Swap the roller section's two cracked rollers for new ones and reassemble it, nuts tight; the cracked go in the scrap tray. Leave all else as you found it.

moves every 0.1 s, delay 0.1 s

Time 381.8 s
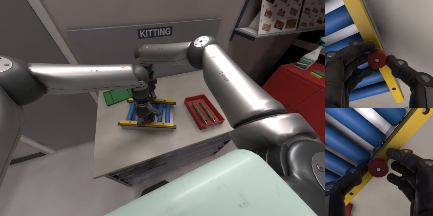C550 R477629386500600500429500571039t500472645i523522646m500528647r477522646e531535339 L474629337499600499440499420024t500518644i523488643m500477647r477488643e422530293 E478549

R501499499500442500500t500499500m500499500 L502498500500558499500t500479491i500503500m500521494r500503500e510485498
R501499499500442500500t500501500 L503498500500558500500t500482492i500499501m500519494r500500501
R501499498500442500500e490488494 L503498499500558500500t500484494i500497502m500516496r500497502e513483497
R501499498500443500500 L504498498500557500500t500487495i500496501m500515496r500496501
R502498498500444500500e494497498 L504498498500557500500t500490497i500495502m500513497r500495502
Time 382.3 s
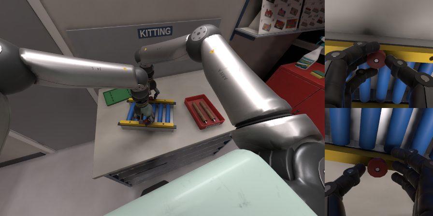C550 R477629386500600500405500469041t500470645i523527646m500528647r477527646e529528337 L473629337500600500401500516025t500518644i523492643m500476647r477492643e426521291 E478549

R501498498500444500500e496503500 L503499497500557500500t500491497m500512497
R501499499500445500500e496505500 L503499497500556500500t500492497i500496501m500513496r500496501
R500498498500445500500e496505500 L502499496500555500500t500492497i500497501m500511497
R500498498500445500500e495502499 L501499496500556500500t500492497
R500499498500444500500e495503499 L501499497499557500500t500490496i500499500e508495498
